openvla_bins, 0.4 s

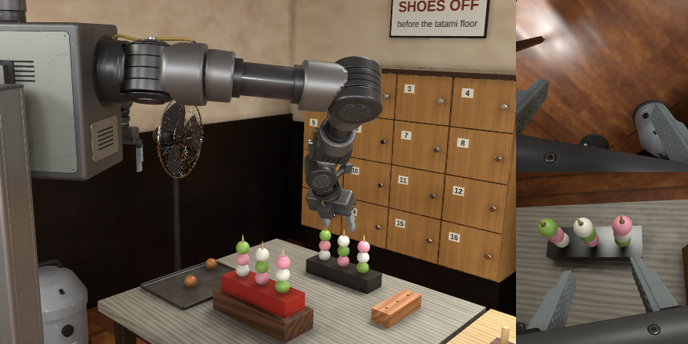R 208 133 1483, 31 66 68, 85 13 -51, 60. L -415 -16 1733, -1 97 23, -99 -4 15, 110. Camera 658, 1 -97 -23

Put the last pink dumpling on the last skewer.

118 121 124 128 128 128 138 128 128 128 128 128 128 255
